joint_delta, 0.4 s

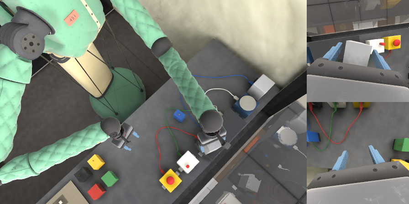R joints 18 72 -40 133 45 -76 60, 562 -387 193, 34 -3 -94, -9 -100 0, 63. L joints 49 -12 -36 68 21 -93 1, 914 -242 255, 26 -22 -94, -65 -76 0, 90. Torso joints 900. Base. Camera 825 -440 1336, -22 24 -95, 89 44 -9

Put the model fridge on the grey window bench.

L493501497494497513498500 B500500500
